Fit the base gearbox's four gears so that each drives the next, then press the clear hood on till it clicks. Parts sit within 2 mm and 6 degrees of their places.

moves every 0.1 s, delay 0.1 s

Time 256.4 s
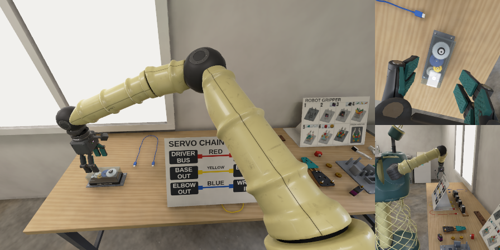C537 R398629356501600499506499400078e511528352 E494537

hold
R500500500
hold
hold
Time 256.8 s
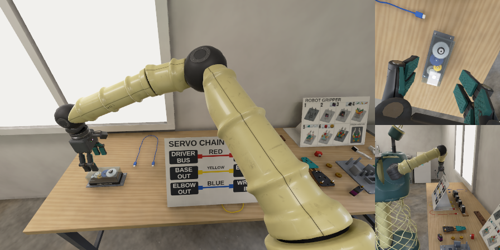C537 R398628356502600499506498400078e511528352 E494537

hold
hold
hold
hold
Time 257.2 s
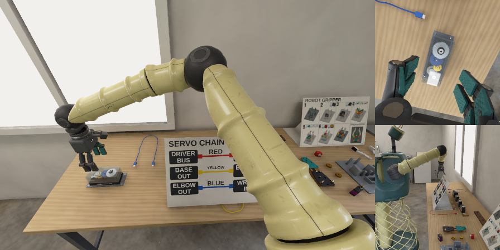C537 R398628356502600499506498400078e511528352 E494537

hold
hold
hold
hold
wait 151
done
